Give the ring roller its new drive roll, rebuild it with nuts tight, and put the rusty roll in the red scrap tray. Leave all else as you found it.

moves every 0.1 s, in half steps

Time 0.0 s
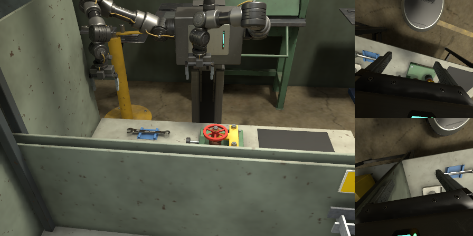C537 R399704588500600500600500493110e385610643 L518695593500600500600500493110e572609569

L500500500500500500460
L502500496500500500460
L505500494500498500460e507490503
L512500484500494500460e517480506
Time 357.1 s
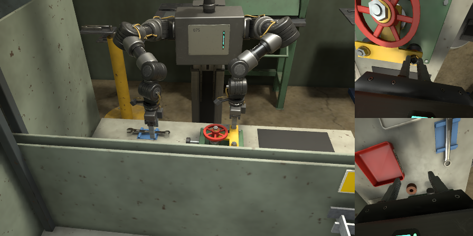C537 R464718517500600500513500599072e439627571 L555727534500600500528500596018e602624558

L500500500500576500500
L499498502500532500500
hold
hold
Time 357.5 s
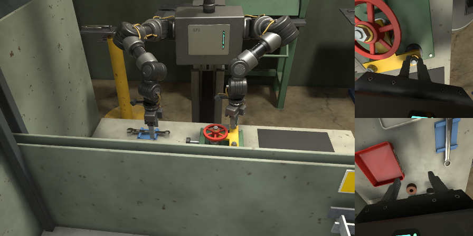C537 R464718517500600500513500599072e439627571 L555727534500600500557500582018e602623559

hold
hold
L499498502500502500515
hold
hold
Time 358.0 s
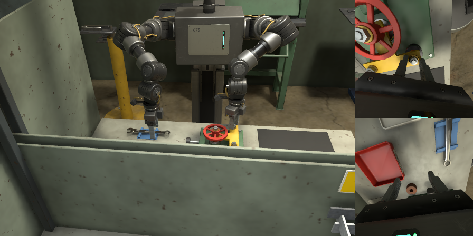C537 R464718517500600500513500599072e439627571 L555727534500600500558500581033e602623559

hold
hold
L501496498
L501488498
L500474500
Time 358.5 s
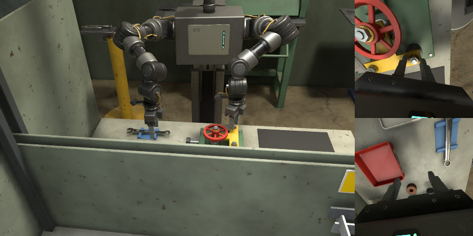C537 R464718517500600500513500599072e439627571 L555726534500600500558500581033e602622559

L499462502
L499456502
L501462503
L502476501
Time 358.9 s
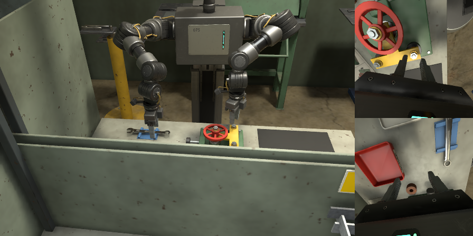C537 R464718517500600500513500599072e439627571 L555718534500600500558500581033e603617561

hold
L500498500
hold
hold
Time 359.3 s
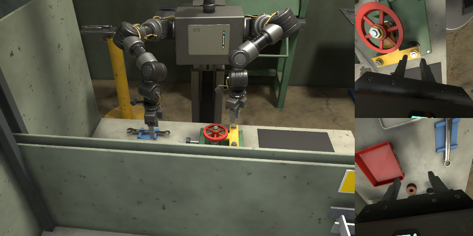C537 R464718517500600500513500599072e439627571 L555717534500600500558500581033e603616561

R500496500 L499498502
R500488500e500488500 L499490502e503492499
R500476500e500476500 L500476500e503478499
R500464500e500462500 L500462500e501464498
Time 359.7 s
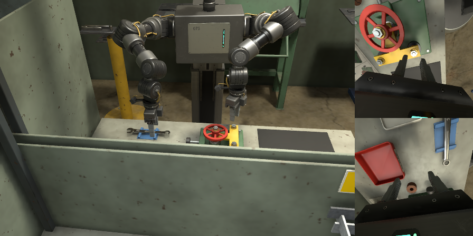C537 R464715517500600500513500599072e439625571 L555713534500600500558500581033e603614561

R501454503e500456500 L502454501e500456500
R501444503e501448503 L501444503e501448503
R500446500e501450503 L502446501e501450503
R500452500e502454501 L500452500e499454502
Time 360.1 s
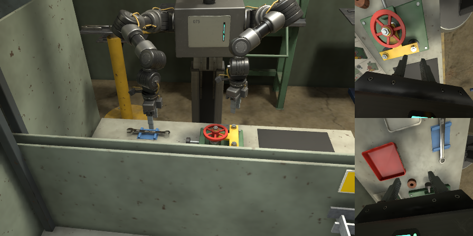C537 R464704517500600500513500599072e439615571 L555703534500600500558500581033e603604562

R500460500e500460500 L500460500e500460500
R500458500e500460500 L500460500e500458500
R500460500e500460500 L500460500e500460500
R500460500e500460500 L500460500e500460500
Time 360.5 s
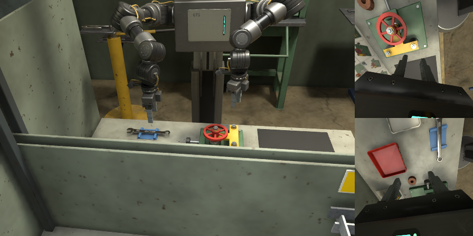C537 R464696517500600500513500599072e439606571 L555694534500600500558500581033e603595562

R501460503e500460500 L500460500e500460500
R502460501e500460500 L500460500e500460500
R500460500e500460500 L500460500e500460500
R500460500e500460500 L500460500e500460500
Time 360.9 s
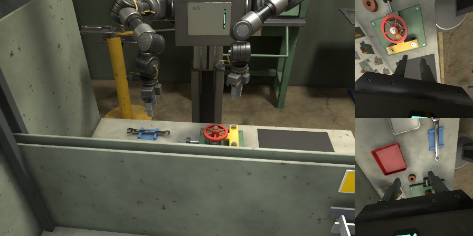C537 R464687517500600500513500599072e439598571 L555686534500600500558500581033e603587562

R500460500e500460500 L500460500e500460500
R500462500e500462500 L500462500e501462498
R499460502e500460500 L499460502e501460498
R500456500e500456500 L500456500e500456500
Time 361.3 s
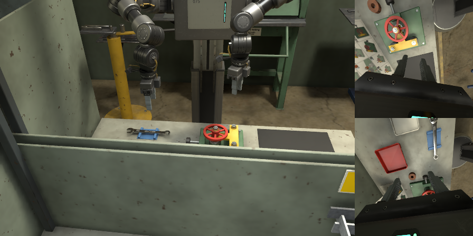C537 R464679517500600500513500599072e439590571 L555678534500600500558500581033e603579562

R500462500e500460500 L500462500e501460498
R500472500e499468497 L502474501e500468496
L500486500
R500496500 L500496500
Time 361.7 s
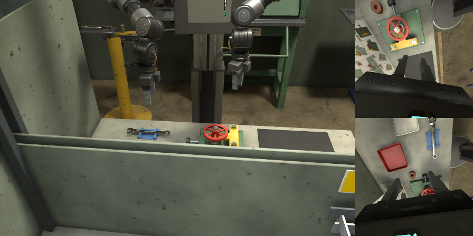C537 R464674518500600500513500599072e439583571 L555673534500600500558500581033e603572561

hold
hold
hold
hold
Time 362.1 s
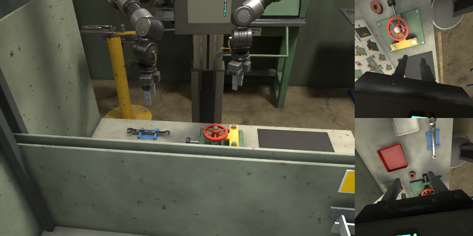C537 R464674517500600500513500599072e439584571 L555673534500600500558500581033e603573561

B500500504
B500500514
B500500527
R505500498 L504500500 B500500540
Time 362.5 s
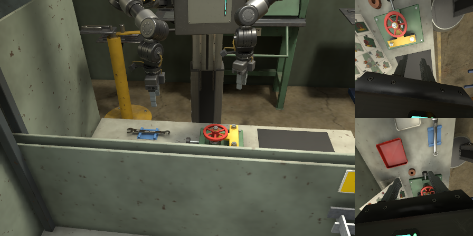C537 R472674514500600500508500600072e442584567 L562673536500600500554500584033e607573564

R509498500 B500500552
L508500502 B500500561
L505498503500498500500 B500500569
R502498501 B500500574
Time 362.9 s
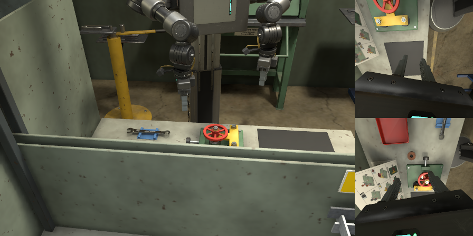C537 R503674505500600500489500599072e462584553 L587673543500600500537500593033e625572578

B500500577
B500500579
R502500501 B500500578
B500500575
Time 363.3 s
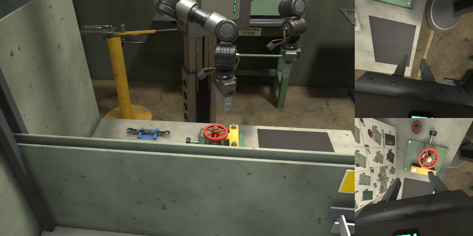C537 R541674502500600500467500594072e491584539 L615673558500600500514500599033e643572601

B500500570
R497498501 B500500562
B500500553
B500500541
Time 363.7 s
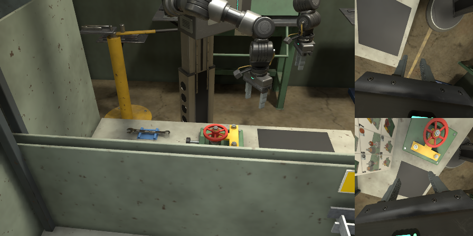C537 R571674506500600500451500587072e516584534 L633673574500600500497500600033e654572622

R494500499 L496500498 B500500529
B500500517
R495500497 L495500496500502500500
hold
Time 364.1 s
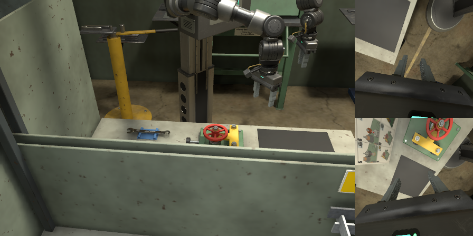C537 R577674508500600500447500585072e524584533 L637673578500600500494500600033e657573629

hold
hold
hold
hold
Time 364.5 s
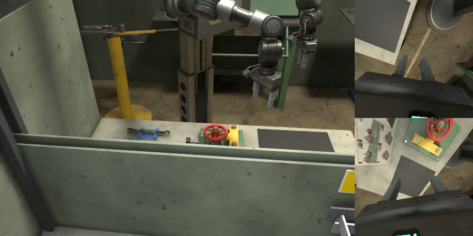C537 R577674507500600500447500585072e523584533 L636673578500600500494500600033e657573629

R482506505500504500468
R461514508500508500500
R432524515500510500500
R411530521500512500500
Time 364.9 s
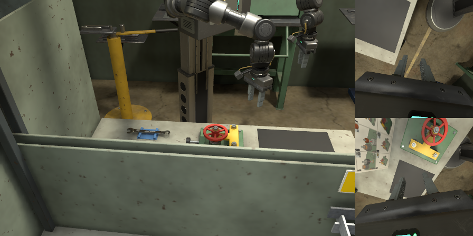C537 R567678510500600500452500588040e516584530 L637673578500600500494500600033e657573629

R393534526500514500500
R386536527502514501500
R382540527502514501500e384516488
R378542530502514501500
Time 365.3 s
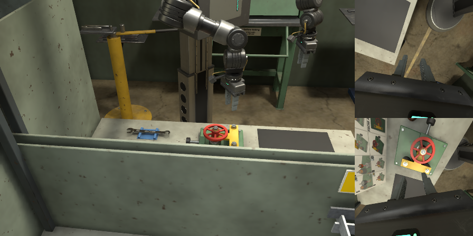C537 R543686515500600500461500592040e493588526 L636673578500600500494500600033e657573629

R377542531500516500500e377540500
R379540532500516500500
R377542531500516500500
R377544533502516501500e377546527
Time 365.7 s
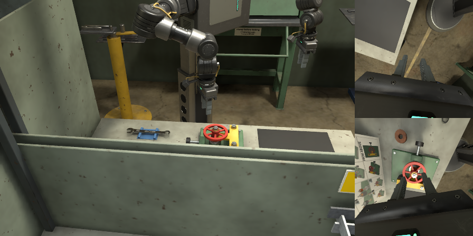C537 R518694521500600500472500596040e468596527 L636673578500600500494500600033e657573629

R379542538502516501500e375552537
R381540542500516500500e379546547
R387540544500516500500e389536554
R390540546500516500500
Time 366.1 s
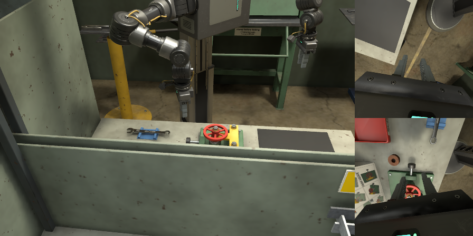C537 R495703530501600500483500599040e443605537 L636673578500600500494500600033e657573629

R391538551502518501500
R387534553501518503500
R385530557499516502500
R385526562500514500500
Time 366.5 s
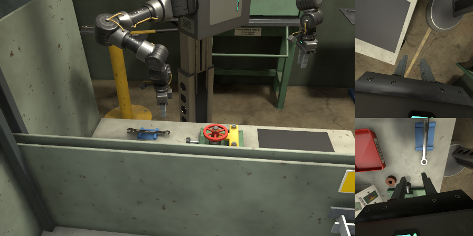C537 R471710541500600500495500600040e422612553 L636673578500600500494500600033e657573629

R389524563500514500500e409516616
R389526563500516500500
R393538559499514502500
R401556551500514500500
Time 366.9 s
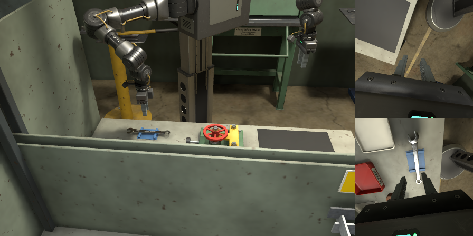C537 R449717553500600500505500600040e406614577 L636673578500600500494500600033e657573629

R431572534500514500500
R463578518500514500500e510494478
R487564505499510502500e523490447
R496544498e523494451
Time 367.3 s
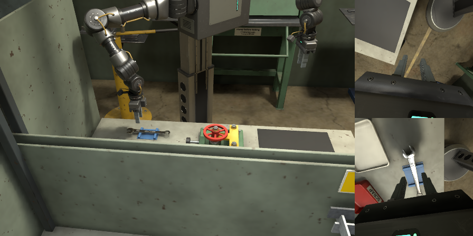C537 R441731557500600500514500599040e406613577 L636673578500600500494500600033e657572629

R502520496500502500500e513498473
hold
hold
R499500502
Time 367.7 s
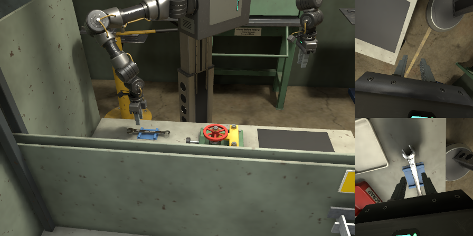C537 R442732557500600500514500599040e408613574 L636673578500600500494500600033e657573629

hold
hold
hold
hold
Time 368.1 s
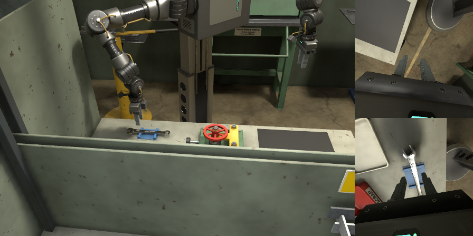C537 R442733556500600500514500599040e408613573 L636673578500600500494500600033e657573629

hold
R509516500
R517536497
R524556496500498500500
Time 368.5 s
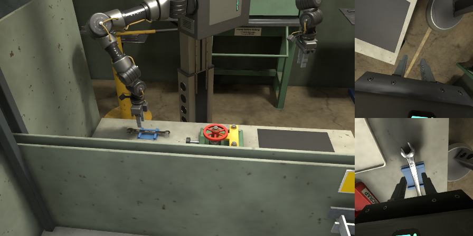C537 R444738556500600500514500599040e411614569 L636673578500600500494500600033e657573629

R527562495
R519556498e548532443
R508544502e529528471
R500530504
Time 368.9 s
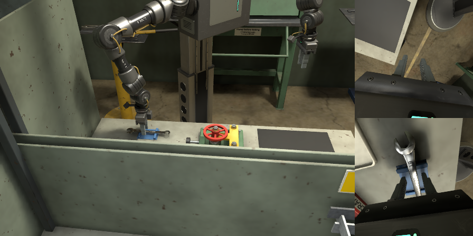C537 R447749556500600500513500599040e420621557 L637673578500600500494500600033e656573629

R498518504
hold
hold
hold
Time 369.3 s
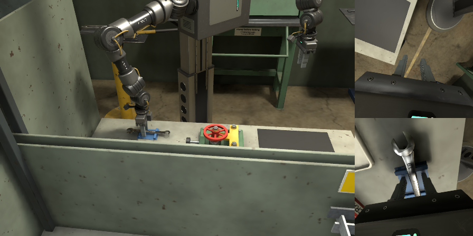C537 R447750556500600500513500599040e422622555 L636673578500600500494500600033e657573629

R502500501500500500460
hold
hold
hold
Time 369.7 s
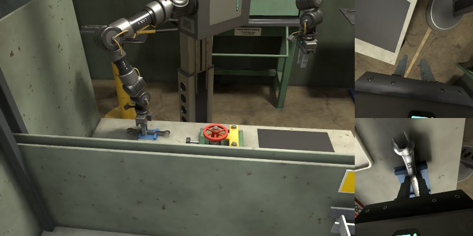C537 R447750556500600500513500599019e422622555 L636673578500600500494500600033e657573629

hold
hold
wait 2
R500494500
R500486500
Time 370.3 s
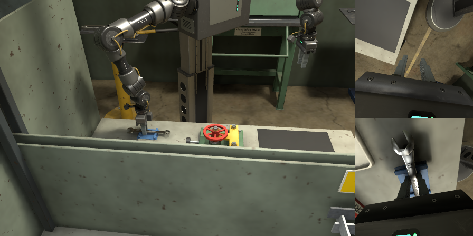C537 R447750556500600500513500599019e421622555 L636673578500600500494500600033e657573629

R503470499500498500500
R504450500500496500500
R504418500500490500500
R507394499500484500500
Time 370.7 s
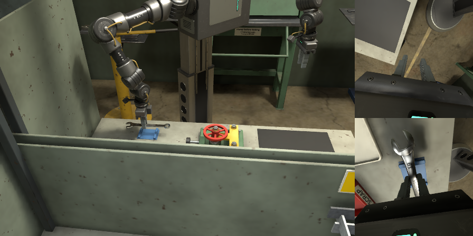C537 R448737555500600500508500600019e416616562 L636673578500600500494500600033e657573629

R516376494500480500500e454446565 Le500500500
R529372489500480500500
R552382478500478500500
R577406463500478500500
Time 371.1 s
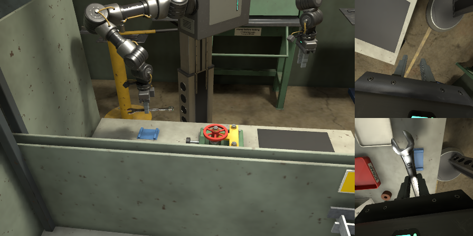C537 R455713552501600499493501600019e409607572 L636673578500600500494500600033e657573629

R603444453502476501500
R622478451502476501500
R637496458500476500500
R638496469500476500500e611542388
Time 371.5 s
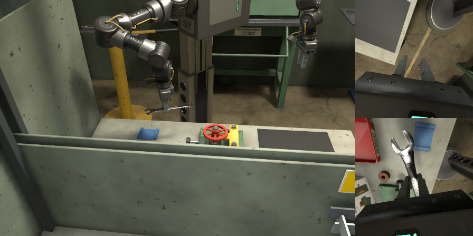C537 R479708543500600500477500597019e422615554 L636673578500600500494500600033e656572629

R641496482500476500500e624532394
R643498491500476500500e637516400
R639502500500476500500e645492411
R634504501498476499500e652476425
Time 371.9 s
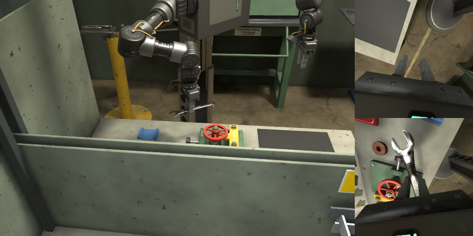C537 R508708542500600500461500592019e449618534 L636673578500600500494500600033e656573629

R633502498498476499500e650480442
R635500499500478500500e650488457
R635498499501480498500e650480472
R634502496501480498500e640482483
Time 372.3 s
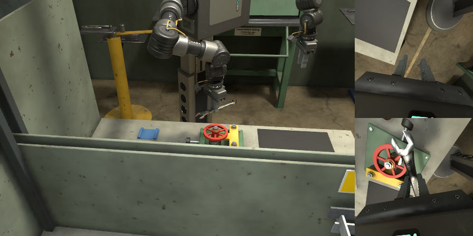C537 R536709541500600500447500585019e481614524 L636673578500600500494500600033e656573629

R615516494500480500500
R592534496500480500500
R554546497
R521546497499496497500
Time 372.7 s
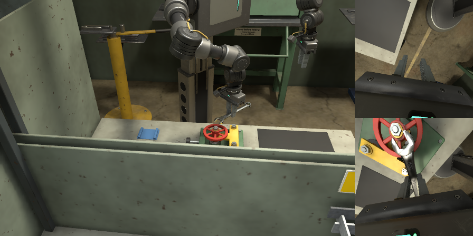C537 R552716540499600500438499579019e501617524 L637673578500600500494500600033e656573629

R500532496
R495516496
R496504494
R498500495
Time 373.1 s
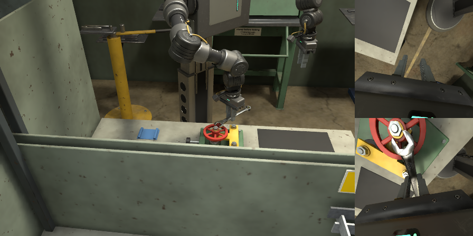C537 R552719539500600500438500579019e501621524 L636673578500600500494500600033e657573629

R498498495
R498498495500498500500
R493496497
R488496497500494500500
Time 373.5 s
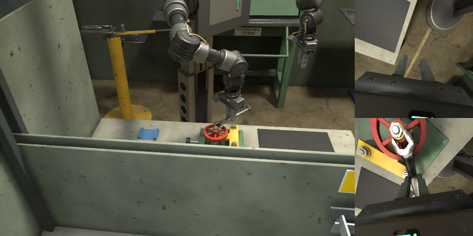C537 R551719538500600500438500578019e500621524 L637673578500600500494500600033e657573629

R488498497500492500500
R492500498500492500500
R497500497500500500500
R502502490499506502500
